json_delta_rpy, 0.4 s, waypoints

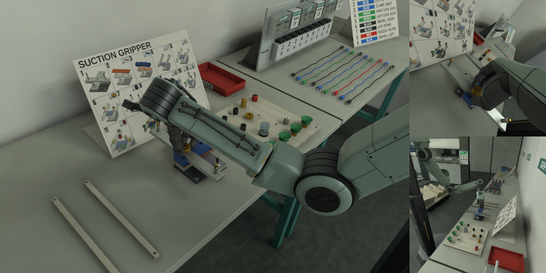R 390 -487 102, -2 -5 -100, -76 -65 5, 22, tips 16 35 147, 32 74 148, 6 78 150, -13 52 67. Base. Camera 611 143 669, -32 -71 -62, -93 36 6

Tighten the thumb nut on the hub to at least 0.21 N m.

{"arm": {"position": {"x": 0.0, "y": 0.0, "z": 1.7}, "grip": 0.30, "thumb": {"thumb_x": 3.4, "thumb_y": -5.8, "thumb_z": 1.2}, "index": {"index_x": -1.0, "index_y": 9.4, "index_z": 1.1}, "middle": {"middle_x": 1.4, "middle_y": 4.5, "middle_z": 0.2}, "ring": {"ring_x": 0.1, "ring_y": -3.3, "ring_z": 9.7}}, "base": {"forward": 0.1, "left": 0.0, "turn_left": 0.0}}
